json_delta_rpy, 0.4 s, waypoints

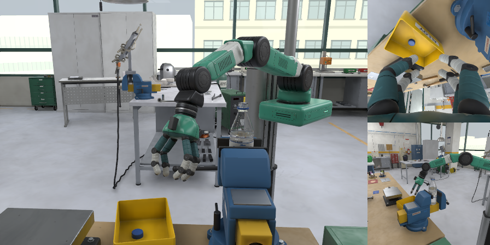R 160 -774 182, 14 -43 -89, 97 23 4, 42, tips 19 -29 147, 18 29 147, -18 29 147, -18 -29 147. Camera 725 -1242 492, -72 65 -24, 67 74 0

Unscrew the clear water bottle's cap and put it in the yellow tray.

{"done": true}
